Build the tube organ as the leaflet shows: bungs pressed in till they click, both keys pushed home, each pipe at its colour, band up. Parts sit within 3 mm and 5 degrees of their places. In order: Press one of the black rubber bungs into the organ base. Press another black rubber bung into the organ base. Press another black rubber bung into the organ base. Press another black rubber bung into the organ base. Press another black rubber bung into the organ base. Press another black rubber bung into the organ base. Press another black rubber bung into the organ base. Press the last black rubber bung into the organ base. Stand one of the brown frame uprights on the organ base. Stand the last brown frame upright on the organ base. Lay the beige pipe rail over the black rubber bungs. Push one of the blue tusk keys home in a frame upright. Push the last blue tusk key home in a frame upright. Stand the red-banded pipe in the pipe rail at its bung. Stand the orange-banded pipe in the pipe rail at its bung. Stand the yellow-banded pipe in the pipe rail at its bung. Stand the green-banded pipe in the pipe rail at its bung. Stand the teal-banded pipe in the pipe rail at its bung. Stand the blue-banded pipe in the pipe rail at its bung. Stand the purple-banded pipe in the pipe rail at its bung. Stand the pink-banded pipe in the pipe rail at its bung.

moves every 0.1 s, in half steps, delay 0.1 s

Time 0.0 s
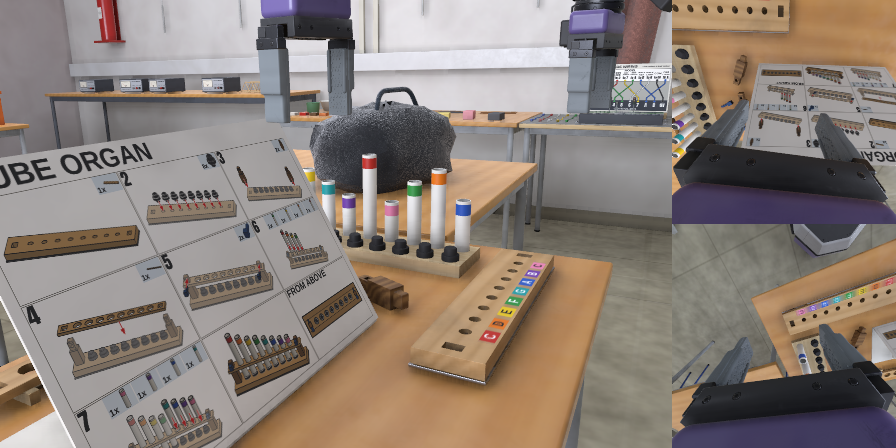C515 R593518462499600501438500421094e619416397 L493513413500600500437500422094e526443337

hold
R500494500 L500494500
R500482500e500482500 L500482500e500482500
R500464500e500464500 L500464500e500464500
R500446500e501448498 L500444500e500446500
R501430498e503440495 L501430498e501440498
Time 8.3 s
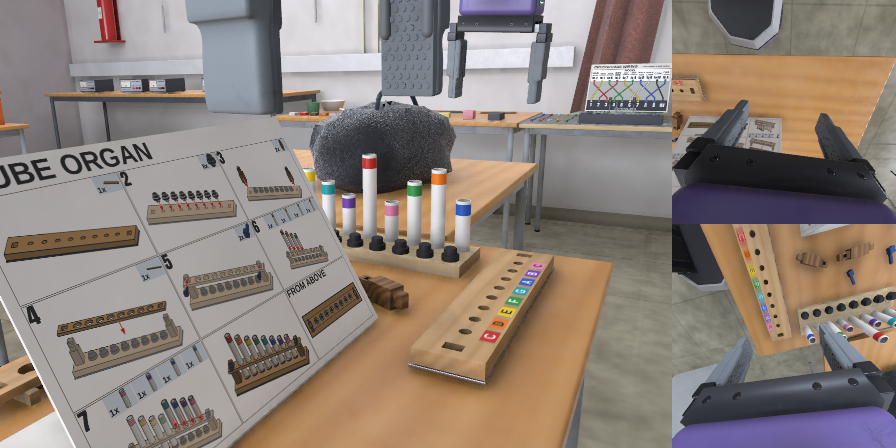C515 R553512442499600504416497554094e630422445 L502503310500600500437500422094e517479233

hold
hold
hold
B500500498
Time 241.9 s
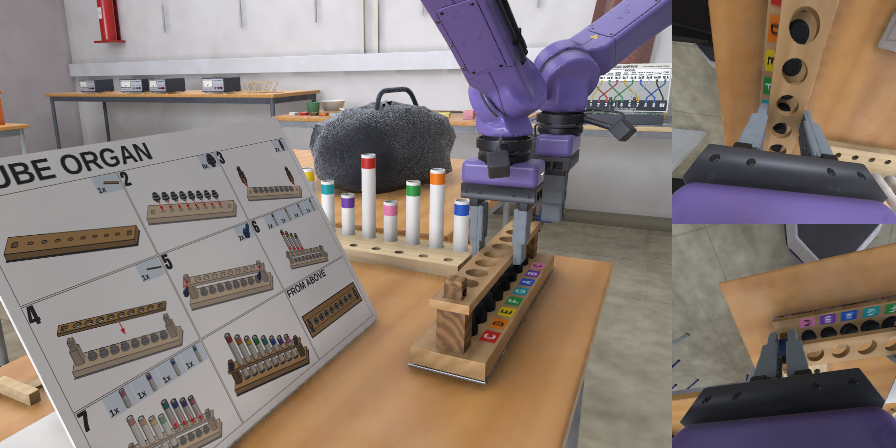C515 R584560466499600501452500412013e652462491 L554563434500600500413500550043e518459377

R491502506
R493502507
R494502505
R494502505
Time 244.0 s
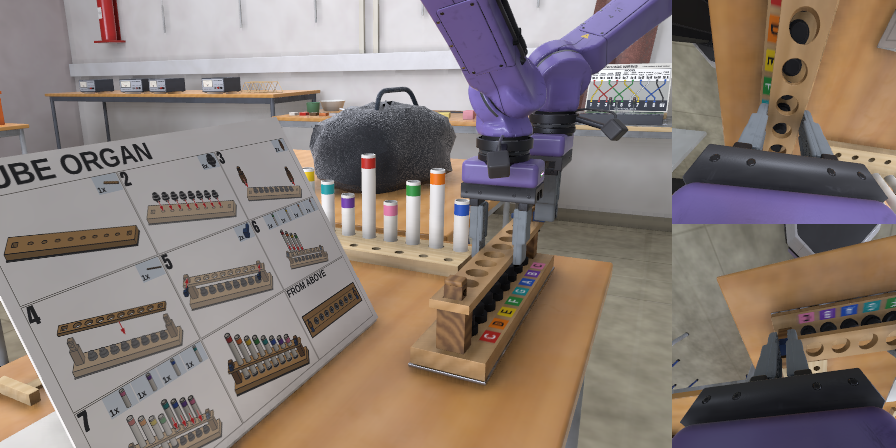C515 R582560467499600500452500412013e649460492 L554563434500600500413500550043e518459377

R493504507
R493502507
R490502508
hold
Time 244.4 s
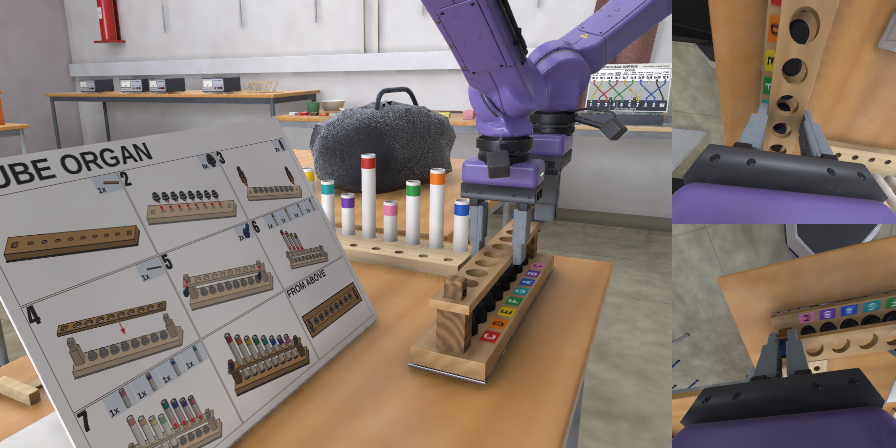C515 R582559467500600500452500413013e648460492 L554563434500600500413500550043e518459377

R490502508 L503512499
R498502503500500500500
hold
L503512499
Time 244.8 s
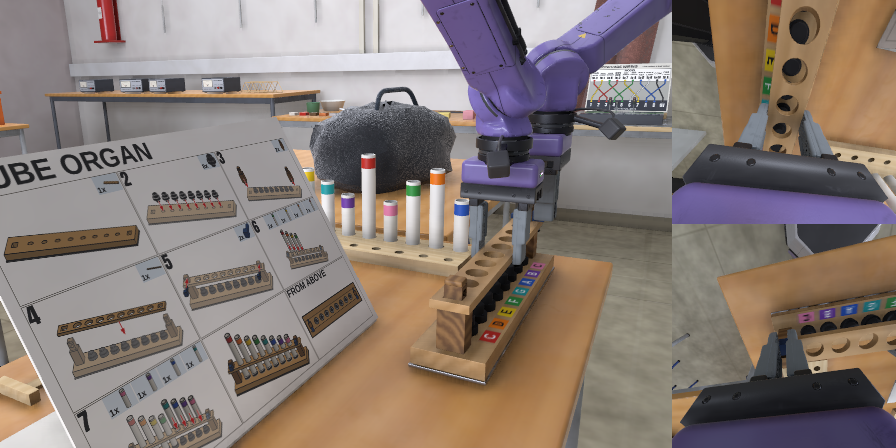C515 R582559467500600500452500412013e647460492 L554563434500600501413500550043e518459377

hold
R498502503
hold
R498502503501500503500
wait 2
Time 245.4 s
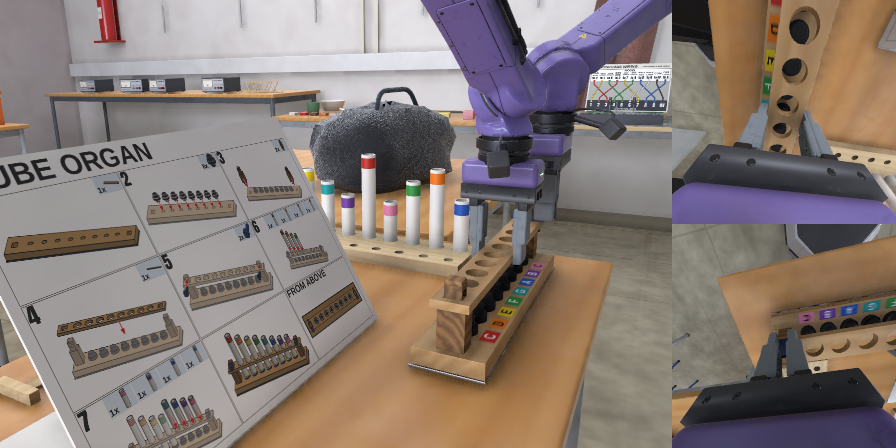C515 R582559467500600500452500413013e648460492 L554563434500600500413500550043e518459377

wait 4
R499504502
R502504501
hold
R503504499
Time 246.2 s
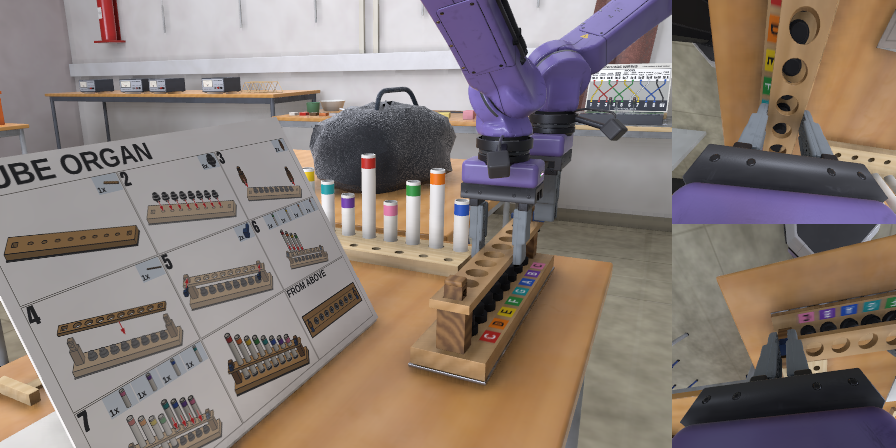C515 R582560467499600500452500412013e649460492 L554563434500600501413500550043e518459377

hold
hold
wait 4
R503502499499500497515 L503512499500500500518
hold
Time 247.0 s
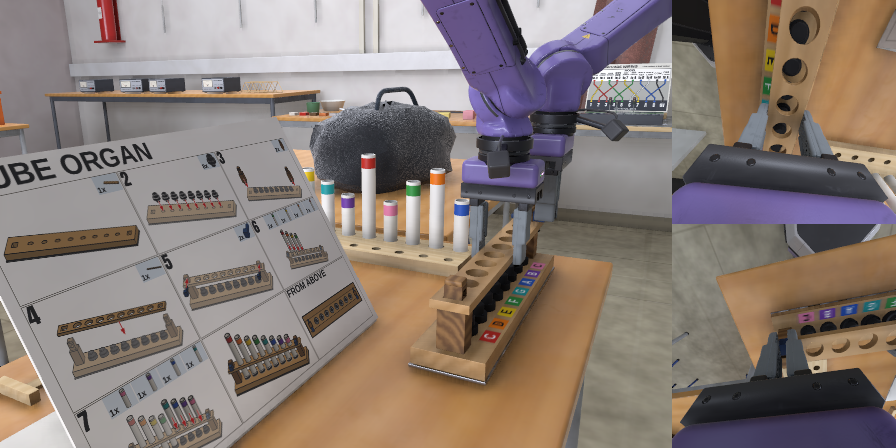C515 R582560467498600501452500412013e649460492 L554563434500600501413500550043e518458377

R502502501 L502510501
R500500500500500500500
hold
hold
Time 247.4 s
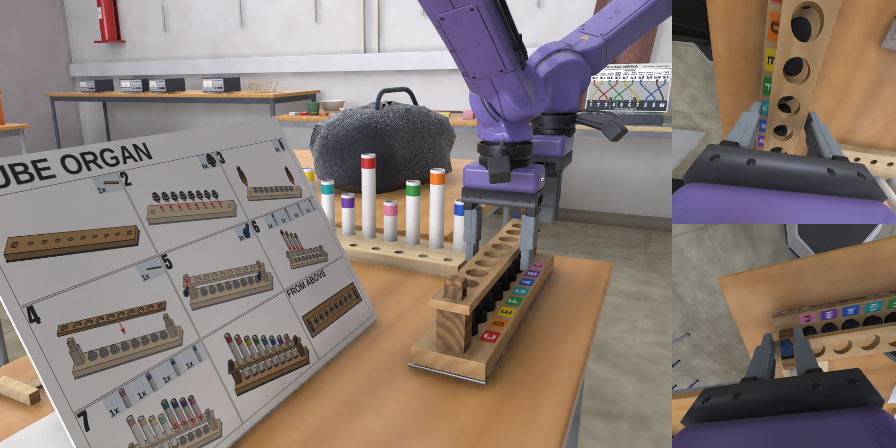C515 R582560467500600500452500413028e649460492 L554565434500600500413500550061e518459378

hold
hold
hold
hold
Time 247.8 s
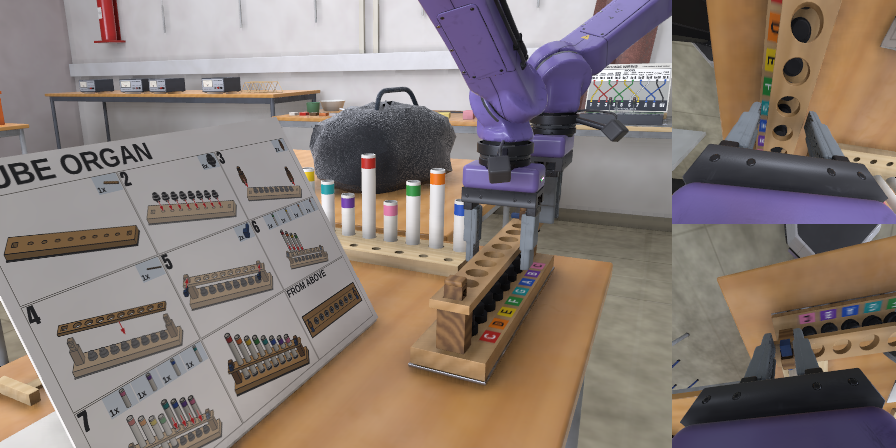C515 R582560467499600500452500412028e649460492 L554565434500600500413500550061e518459378

R501500498
R502500497
hold
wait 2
R500488500500502500500 L500488500
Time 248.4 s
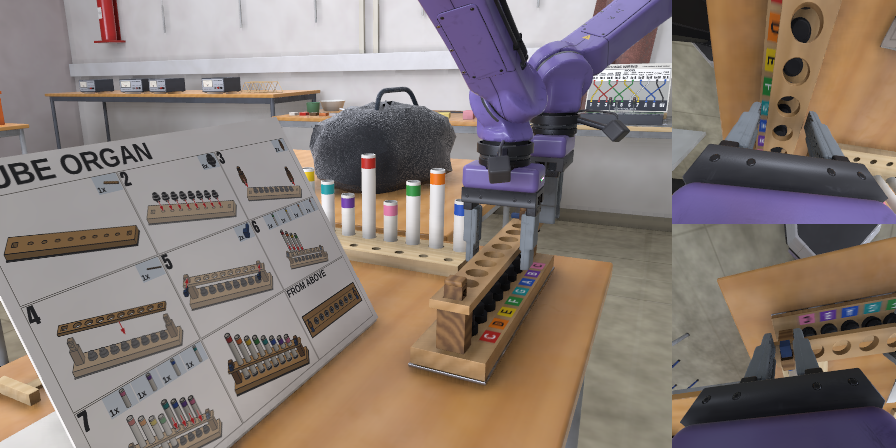C515 R582560467499600500452500413028e649460492 L554565434500600501413500550061e518459378

R500472500500506500500 L500476500
R500452500500510500500 L500454500
R499436497500516500500 L499436497
R495420497500526500500 L493418493501500498500e479448474
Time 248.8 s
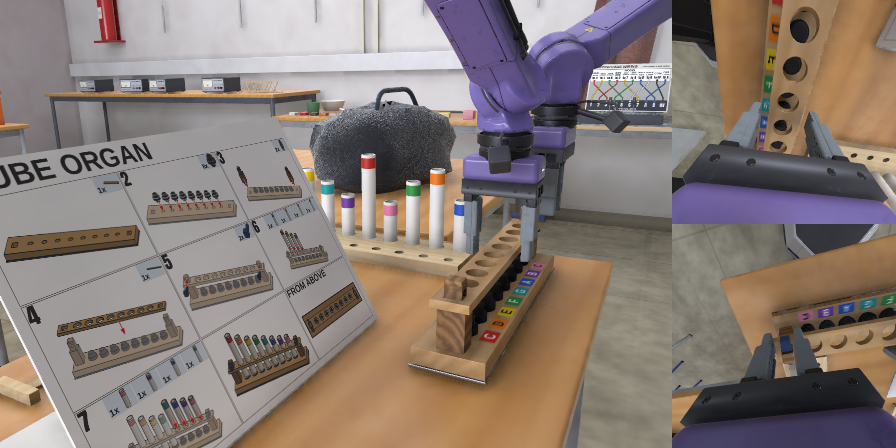C515 R582556467499600500449500414028e652461491 L554561434500600501413500550061e518457377

R488412496500540500500 L486410485502502497500
R474424499500558500500 L471414468506502495500
R458444500501572498500 L458424449509502494500
R447464500501582498500 L447440432513502492500e429450405
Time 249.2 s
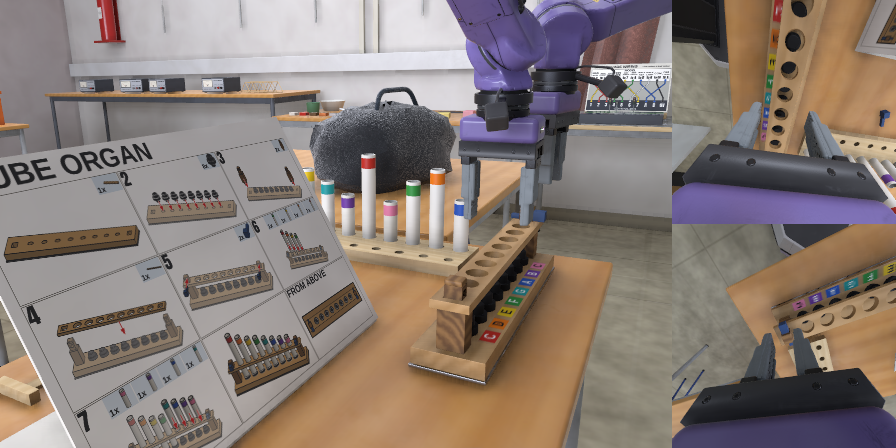C515 R580543467499600501432500427028e658463489 L552548432502600503414500550061e514448372

R438474501500586500500 L441450423514504490500
R437480500500588500500 L440456417515504489500
R437482500499588502500 L440458417514504490500
R440484500499588502500 L441462416515504489500e439484363
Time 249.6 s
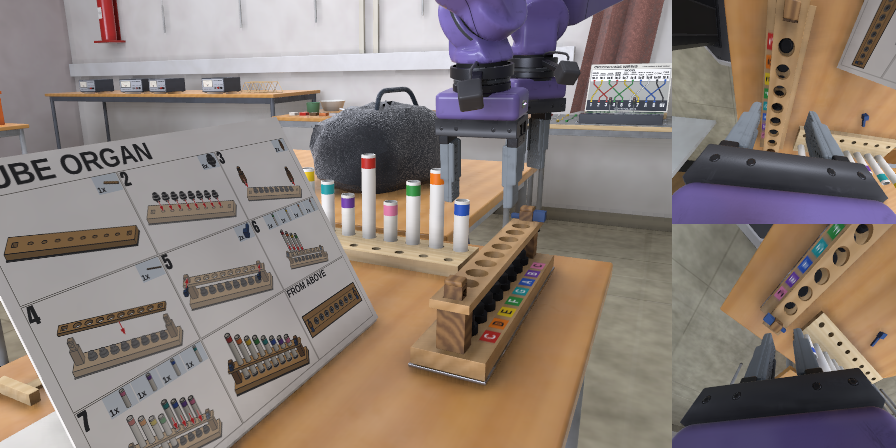C515 R571539467500600501407501464028e647454492 L543539420507599510415500552061e503441357

R440488502499588502500 L440466415515504489500
R438488501499588502500 L434474413518506488500e450514337
R437490500499588502500 L428478414519508486500
R435492499500588500500 L427484416520508485500
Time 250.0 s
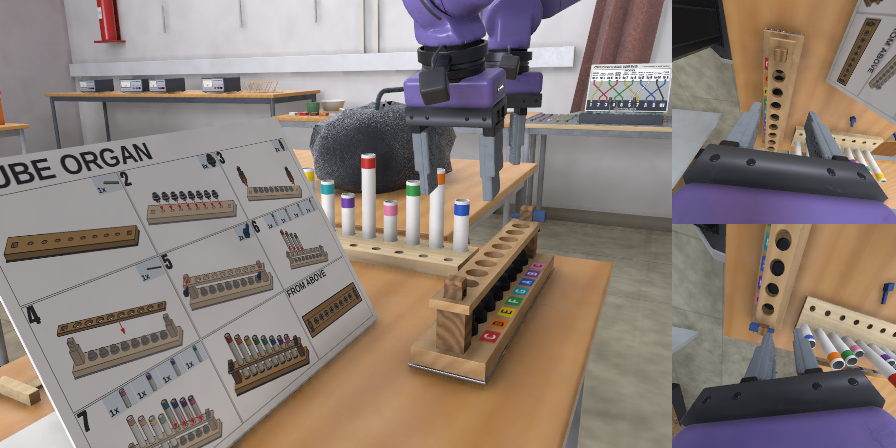C515 R562537467500600501400500510028e636451493 L534534407513597519416500554061e495439335

R434496501500588500500 L429488417521508483500
R432504499500588500500 L431492421522508482500
R431512498499588502500 L431494423524508483500
R429514497501588503500 L429492424524508483500e534572339
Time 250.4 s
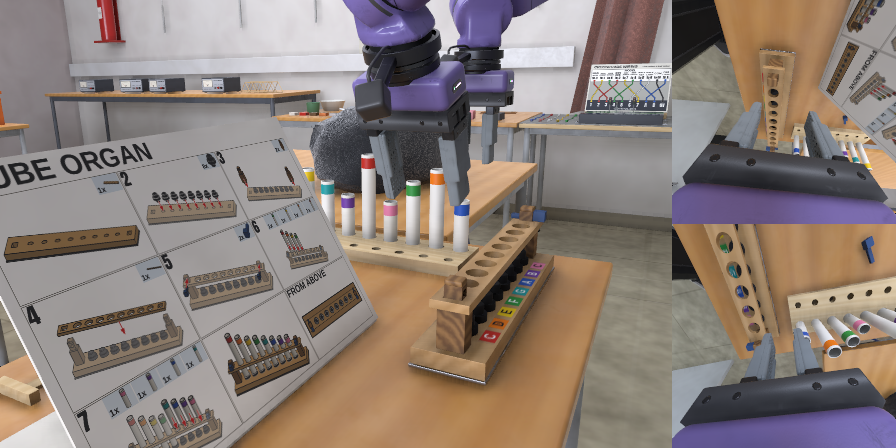C515 R552537467501600501416501554028e626450493 L523532395522593530418501558061e492445307

R429514497501588503500e435516496 L427490426524508483500
R429512497502588501500 L430488430521508483500
R430514496500588500500 L439490436519508486500
R431514498500588500500 L452494450515506489500
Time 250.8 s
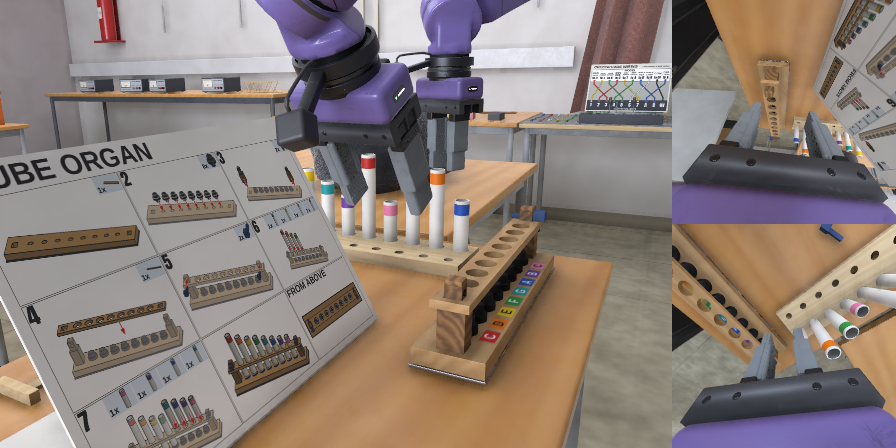C515 R541539467501600501449500586028e615451492 L512530383532586540421501561061e498456284

R430514500499588502500 L463496462511506491500
R430514500501588503500 L477500474
R430514500501588503500 L487500486
R430520500502588501500
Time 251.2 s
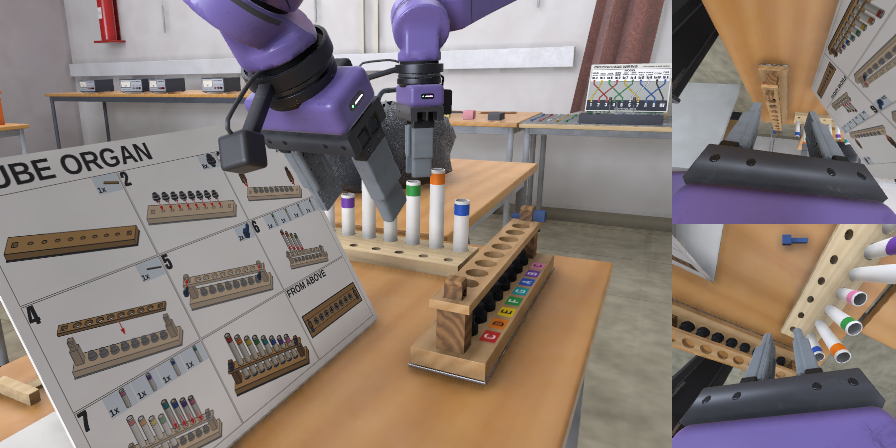C515 R530541467501600500493500600028e605454490 L506530377537582544423500564061e503460275

R430526503502588501500
R429534507502588501500
R428538509499588502500
R428540506499588502500
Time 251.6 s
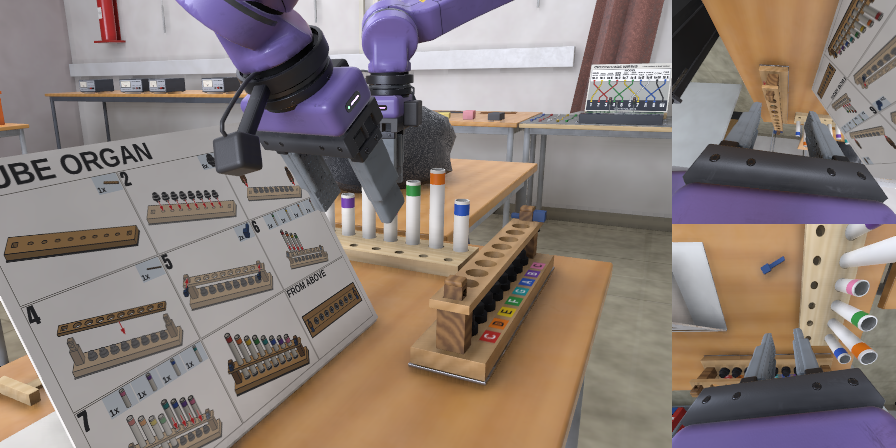C515 R519545467501600500539500592028e596458487 L506530377537582544423501564061e504460274

R427542503501588503500
R427542500502588501500
R428542502502588501500
R427542503502588501500
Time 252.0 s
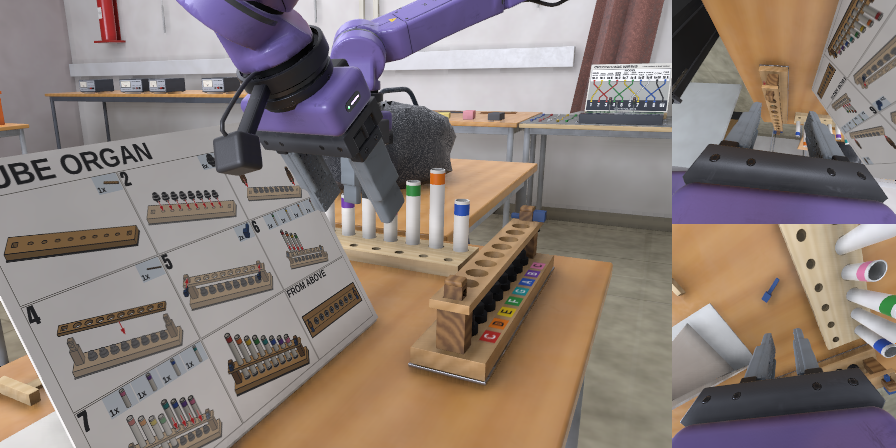C515 R508551468501600499576500565028e586464481 L506530377537582544423501564061e504460274

R431544506502586501500
R441560505502582501500
R454576503502576501500
R473584503502562501500
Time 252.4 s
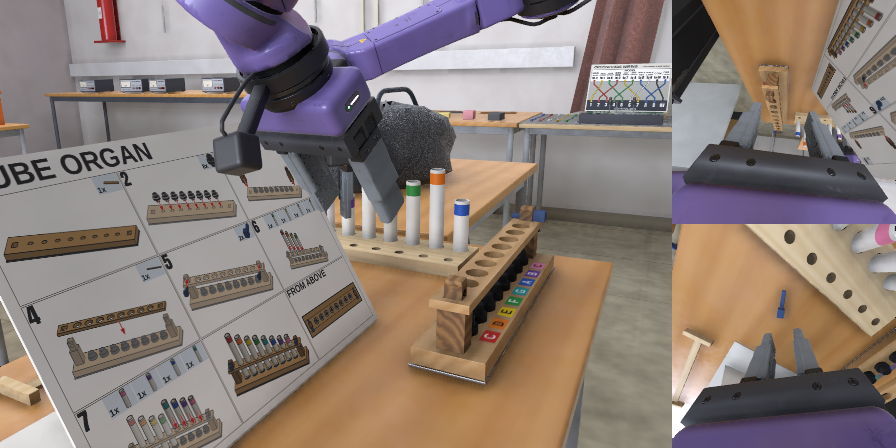C515 R498559469501600499597500525028e577472473 L506530377537582544423501564061e504460274

R488584504502546501500
R498570503501532503500
R501554503501522503500
R502534504
